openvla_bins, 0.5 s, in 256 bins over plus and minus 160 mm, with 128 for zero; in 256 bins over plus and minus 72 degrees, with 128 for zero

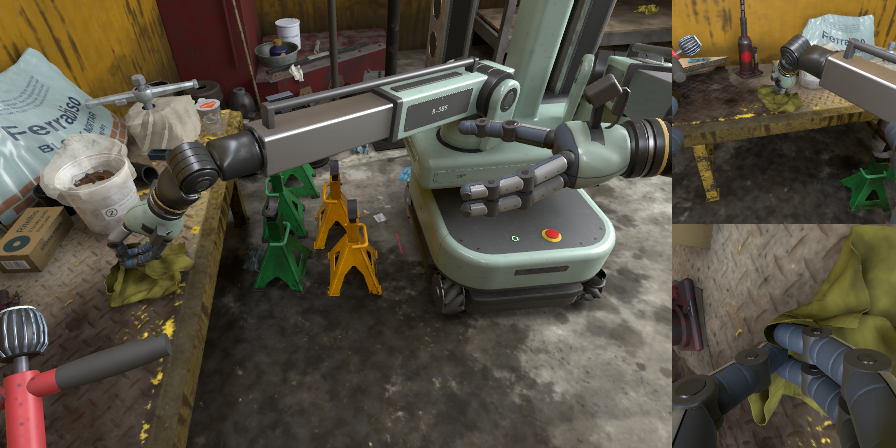R -371 58 718, -65 58 49, 71 22 67, 0, tips 0 -6 146, 12 2 147, -12 1 147. L 157 -74 460, -96 2 29, 20 -67 71, 126, tips 0 75 145, 12 -74 147, -12 -74 147. Camera 1024, -4 -73 -68

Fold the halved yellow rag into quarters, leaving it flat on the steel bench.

128 128 128 128 128 128 50 128 97 138 128 158 136 128 159 136 128 128 128 128 128 128 255 128 128 128 128 128 128 128 128 128
